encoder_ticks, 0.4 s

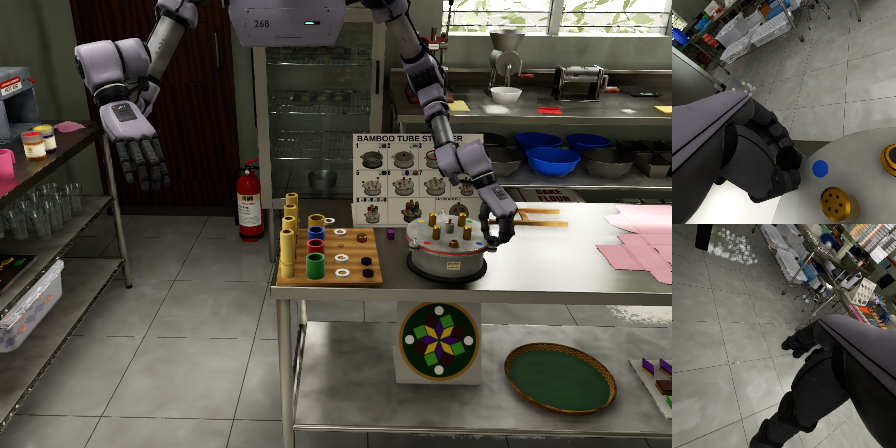R joints 11 30 122 48 -92 -12, 481 -309 413, 0 0 -100, 82 57 0, 96, tips 15 -12 123, 26 105 124, 5 106 125, -16 106 122, -40 102 103. L joints -32 32 91 -3 -31 54, 279 506 119, -1 1 -100, -89 -46 1, 23, tips 14 -28 124, 22 -67 125, 5 -65 125, -12 -41 57, -27 -39 52. Torso joints 706. Base. Camera 1582 -103 806, -90 13 -43, 14 99 0
2179,2393,3437,2594,1000,1917,96,15,-12,123,26,105,124,5,106,125,-16,106,122,-40,102,103,1685,2410,3085,2012,1697,2660,23,14,-28,124,22,-67,125,5,-65,125,-12,-41,57,-27,-39,52,706,0,0,2048

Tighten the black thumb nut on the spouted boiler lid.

2178,2395,3438,2595,1001,1917,96,15,-12,123,26,105,124,5,106,125,-16,106,122,-40,102,103,1674,2528,3099,2578,1792,1959,8,16,-36,122,21,-59,123,5,-61,124,-12,-42,56,-27,-40,51,706,0,0,2048
